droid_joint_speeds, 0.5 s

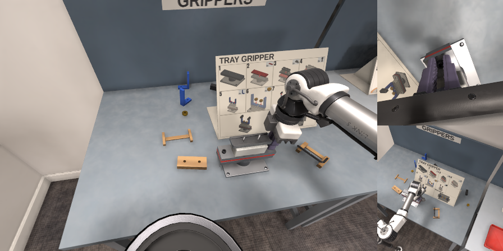R joints 102 104 -85 116 -76 89 112, 559 -293 82, 0 0 -100, -99 14 0, 12. Torso joints 587. Base. Camera 249 -6 527, 67 -5 -74, -7 -100 0

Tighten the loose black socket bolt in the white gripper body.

[0.00, 0.01, 0.00, 0.00, 0.00, 0.00, 0.06, 0.76, 0.000, 0.000, 0.000, 0.000]
